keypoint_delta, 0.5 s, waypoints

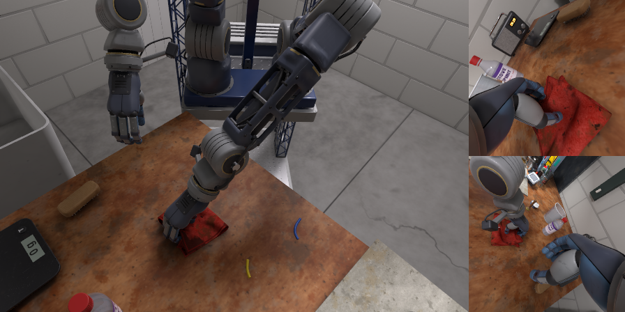R -174 421 416, 0 100 0, 1 0 -100, 37, tips 13 15 105, 17 64 105, 3 64 105, -11 65 102. L -87 601 299, 1 100 1, 77 -1 64, 30, tips 13 -18 104, 17 -61 105, 3 -61 105, -11 -60 103. Camera 1475, 4 76 64, 100 -5 0

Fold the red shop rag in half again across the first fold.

R500500500500500504501500495t500500500i500501500m500500500r500499500 L495501495514500512486501490t500509500i500491501m500492500r500495499
